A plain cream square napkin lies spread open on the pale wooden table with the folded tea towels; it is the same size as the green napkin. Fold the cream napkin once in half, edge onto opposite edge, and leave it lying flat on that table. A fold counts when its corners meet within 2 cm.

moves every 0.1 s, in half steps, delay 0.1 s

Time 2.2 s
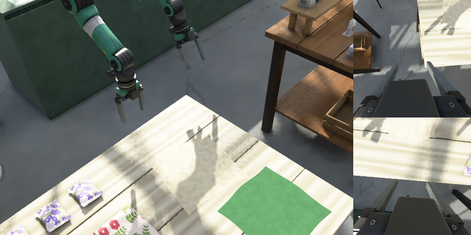C545 R445736491500600500428500430080e413632521 L507735565533588466428500430080e457636616

hold
B501497506
B505491521
B509483539
B512477551
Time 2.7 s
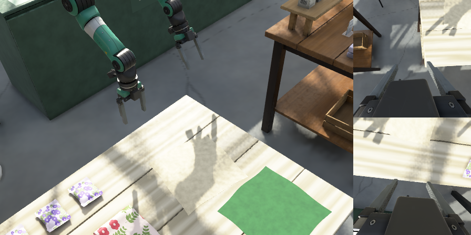C545 R447736490500600500431500427080e414632519 L506735566535588467431500427080e455636615

B513474555
B512477550
B508485536
B504494517
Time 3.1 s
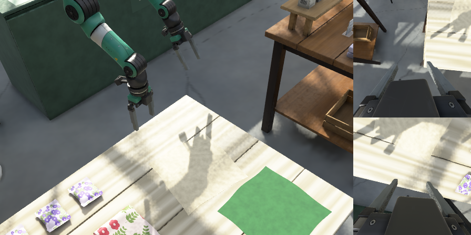C545 R458736482500600500444500417080e420632504 L503735566540588473444500417080e444636607

hold
hold
hold
hold
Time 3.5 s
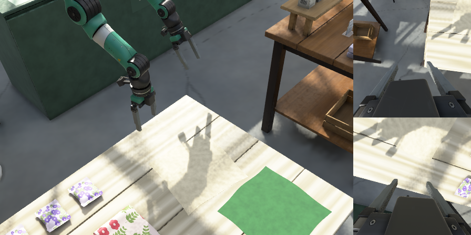C545 R458736482500600500444500417080e421632504 L503735567540588473444500417080e444636607

hold
R509494491498502498476 L505494488500502498476
R522488480494502495500 L513486473498506498500
R544474460489504491500 L523472444499512494500
R564462442483506488500 L532460419497518492500
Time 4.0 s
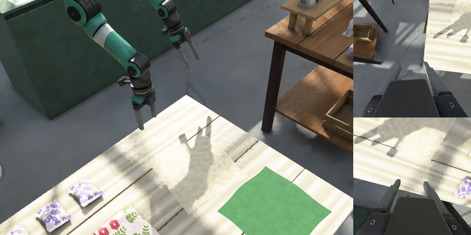C545 R460735480502600498444499417057e421631504 L504734565540587472443500418056e445636607

R577450429479510484500 L532448398495520489500
R581444425478510482500 L528442388493522487500
R581438427478510482500 L519436385493520487500
R579436429478510482500 L511434384493520487500
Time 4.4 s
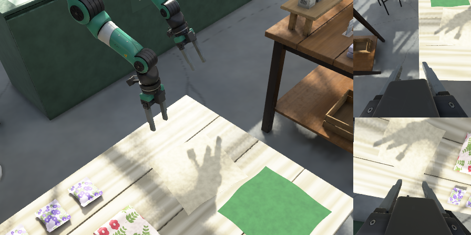C545 R473727469510599487439496421056e424630502 L510725548542584466434503425056e449636605

R577432431478512482500 L503432384491518489500
R575430433478512480500 L495432385491518489500
R572428434480510480500 L488428386489516489500
R568426438480510480500 L480426388489516489500
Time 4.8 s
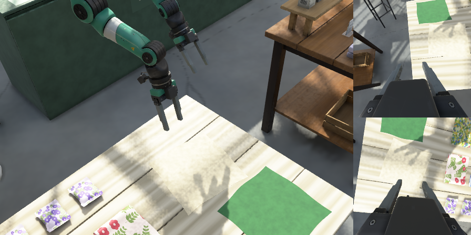C545 R487714456520594472433493426056e428628501 L510712526544579457426505433056e454637599

R566424440480510480500 L472426393489514489500
R561422443482512480500 L466424394487514491500
R561420443482510478500 L459422400487512491500
R557418445482510478500 L455420401485512493500
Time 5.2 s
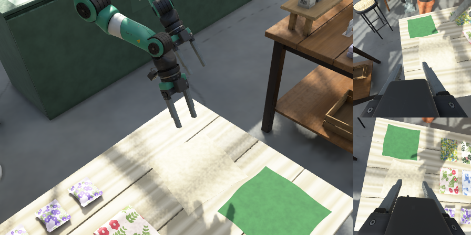C545 R498701446529587461428493431056e431626499 L505699509545573448421505438056e455636594

R555418449482510478500 L448420407485512493500
R553416451484510480500 L444418410485510493500
R550414454484510480500 L438418416482510494500
R546414456484510480500 L433416419482510496500
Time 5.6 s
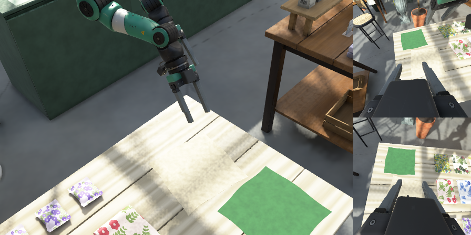C545 R506688439536580452424495436056e432625498 L497687495545566441418504442056e455636591

R544416458484510478500 L430418427482508496500
R540420462486510479500 L432422433482508496500
R531434471490508483500 L442438450486506499500
R522452480493506489500 L459454466490504499500
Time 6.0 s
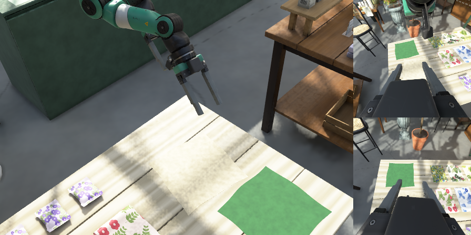C545 R513674432542571443420499440056e435623497 L486674483544559432416500446056e454635586

R511474489495502493500 L478474482494502501500
hold
hold
R500498500500500500500
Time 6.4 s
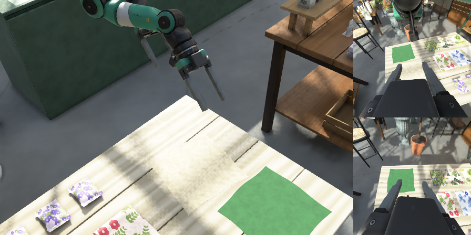C545 R516670430543568441419501442056e436622497 L482669479543557430415498447056e453635584

hold
hold
hold
R500502500 L500502500
R500508500e500506500 L500508500e500506500
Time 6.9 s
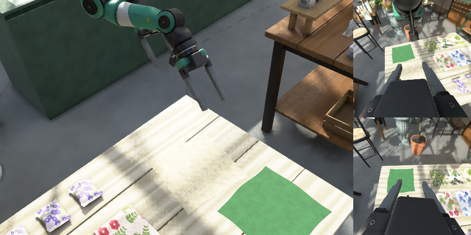C545 R515670430543568441419501442056e436622497 L482669479543557429415498447056e453635584

R500516500e500514500 L500516500e500516500
R500524500e500526500 L500524500e500526500
R500532500e500534500 L500532500e500534500
R500542500e500542500 L500540500e500544500
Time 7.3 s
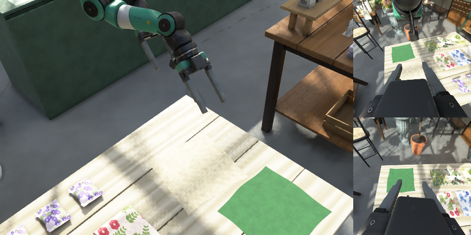C545 R515672430543568441419501442056e436624496 L482672479543557429415498447056e453637584

R500550500e500548500 L500550500e500550500
R500560500e500552500 L500560500e500554500
R500564500e502554500 L500564500e500554500
R500562500e500554500 L500562500e500554500
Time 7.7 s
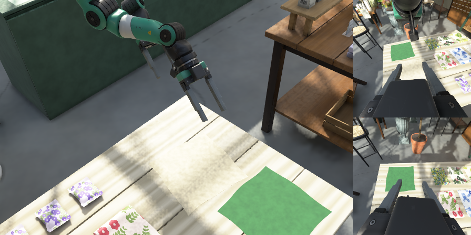C545 R516681430543568441419501442056e436632496 L482681479543557429415498447056e453644584

R500560500e500554500 L500560500e500554500
R500556500e500554500 L500556500e500554500
R500554500e500554500 L498554500e500554500
R500554500e500554500 L498554500e500554500
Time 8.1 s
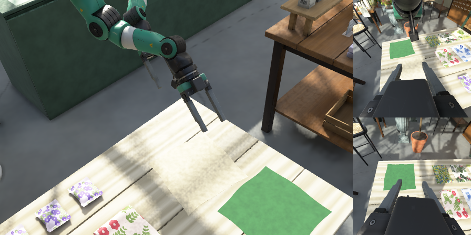C545 R515693430543568441419501442056e436643496 L482692479543557429415498447056e453656584

R500552500e500554500 L500552500e500554500
R500554500e500554500 L500554500e500554500
R500552500e500554500 L500552500e500554500
R500554500e500554500 L500554500e500554500
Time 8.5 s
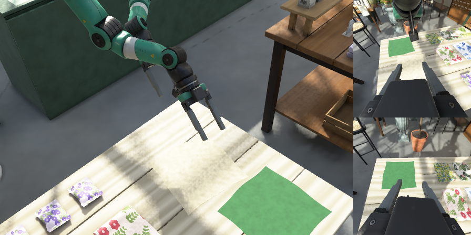C545 R515700430543568441419501442056e436650496 L482700479543557429415498447056e453663584

R500552500e500554500 L500552500e500554500
R500554500e500554500 L500556500e500554500
R500554500e500554500 L500554500e500554500
R500552500e500554500 L500554500e500554500
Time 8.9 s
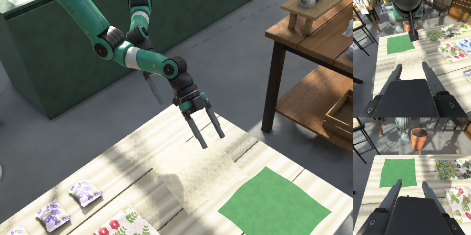C545 R515709430543568441419501442056e436659496 L482709479543557429415498447056e453672584

R500554500e500554500 L500554500e500554500
R500554500e500554500 L500552500e500554500
R500552500e500554500 L500552500e500554500
R500554500e500554500 L500552500e500554500
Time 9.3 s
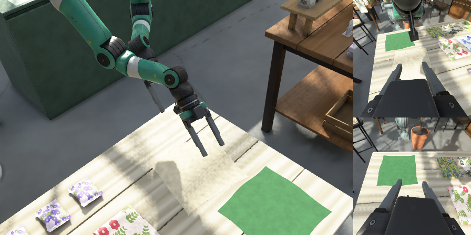C545 R515720430543568441419501442056e436671496 L482719479543557429415498447056e453683584

R500552500e500554500 L500552500e500554500
R500554500e500554500 L500554500e500554500
R502554500e500554500 L500554500e500554500
R500554500e500554500 L500556500e500554500
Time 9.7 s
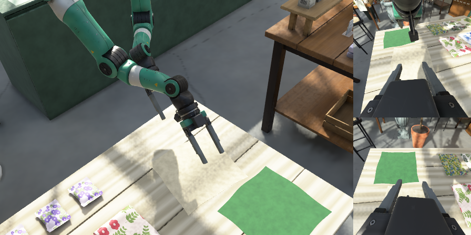C545 R515728430543568441419501442056e436678496 L482727479543557429415498447056e453690584

R500554500e500554500 L500554500e500554500
R500554500e500554500 L500556500e500554500
R500554500e500554500 L500552500e500554500
R500552500e500554500 L500552500e500554500
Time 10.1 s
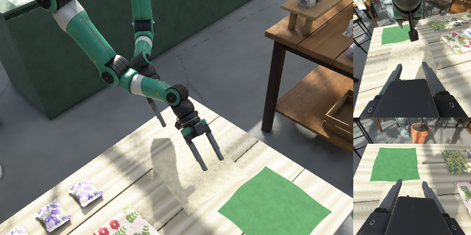C545 R515737430543568441419501442056e436687496 L482737479543557429415498447056e453699584

R500552500e500554500 L500552500e500554500
R500554500e500554500 L500554500e500554500
R500556500e500554500 L500556500e500554500
R500554500e500554500 L500554500e500554500
